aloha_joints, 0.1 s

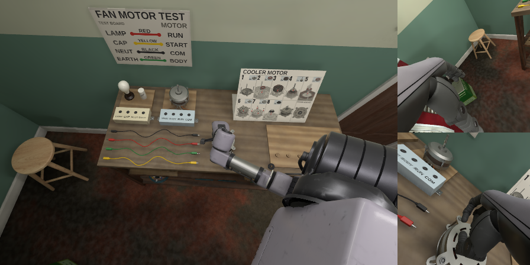R joints -20 10 100 -26 -64 71, 327 -412 113, -1 0 -100, 53 -85 0, 8, tips 15 30 108, 22 63 109, 5 43 74, -11 40 66, -27 37 59. L joints -52 49 123 -4 -37 59, 265 414 198, 0 0 -100, -99 -14 0, 96, tips 15 12 123, 26 -105 124, 5 -106 125, -16 -106 122, -40 -102 103. Torso joints 662. Base. Head -57 65. Camera 193 -51 953, 23 -35 -91, -84 -54 0
[-0.912, 0.859, 2.142, -0.063, -0.650, 1.022, 1.00, 0.015, 0.012, 0.123, 0.026, -0.105, 0.124, 0.005, -0.106, 0.125, -0.016, -0.106, 0.122, -0.040, -0.102, 0.103, -0.347, 0.179, 1.745, -0.447, -1.124, 1.234, 0.08, 0.015, 0.030, 0.108, 0.022, 0.063, 0.109, 0.005, 0.043, 0.074, -0.011, 0.040, 0.066, -0.027, 0.037, 0.059, 0.662, 0.000, 0.000, 0.000, -0.995, 1.134]

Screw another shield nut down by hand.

[-0.911, 0.855, 2.142, -0.064, -0.651, 1.019, 1.00, 0.015, 0.012, 0.123, 0.026, -0.105, 0.124, 0.005, -0.106, 0.125, -0.016, -0.106, 0.122, -0.040, -0.102, 0.103, -0.472, 0.262, 1.830, -0.267, -0.881, 0.899, 0.08, 0.015, 0.030, 0.108, 0.023, 0.063, 0.109, 0.005, 0.043, 0.074, -0.011, 0.040, 0.066, -0.027, 0.038, 0.059, 0.662, 0.000, 0.000, 0.000, -0.995, 1.134]
